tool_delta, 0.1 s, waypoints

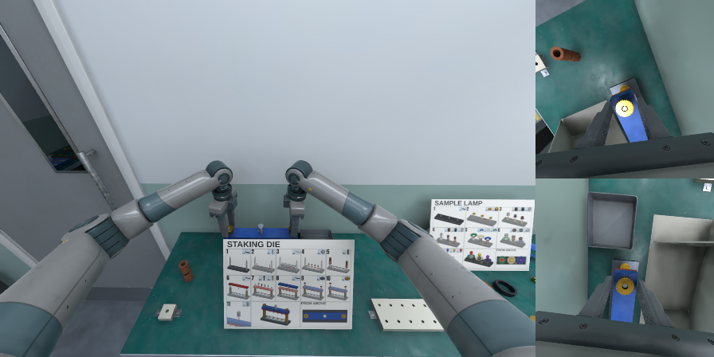R 102 573 508, 0 100 0, -7 0 -100, 50. L -157 576 511, 0 100 0, 27 0 96, 50. Base. Camera 1553, 0 55 84, 100 0 0

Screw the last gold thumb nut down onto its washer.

R500501500500500499500 L500499500 B501500500
